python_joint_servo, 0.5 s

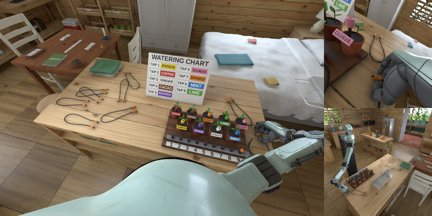R joints 55 51 42 40 -87 -62, 584 -458 820, -3 23 -97, 98 21 2, 13, tips 23 33 129, 23 79 130, 8 53 90, -13 48 80. Torso joints 575. Base. Camera 102 18 1548, 59 15 -79, 25 -97 0
arm.servo_j([0.952, 0.882, 0.727, 0.694, -1.521, -1.090])
arm.gripper.move(0.013)
arm.move_thumb(0.023, 0.033, 0.129)
arm.move_index(0.023, 0.079, 0.130)
arm.move_middle(0.008, 0.053, 0.090)
arm.move_ring(-0.013, 0.048, 0.080)
torso.move(0.575)
base.move(0.000, 0.000, 0.000)

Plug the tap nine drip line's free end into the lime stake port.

arm.servo_j([0.950, 0.876, 0.736, 0.694, -1.520, -1.087])
arm.gripper.move(0.014)
arm.move_middle(0.007, 0.053, 0.089)
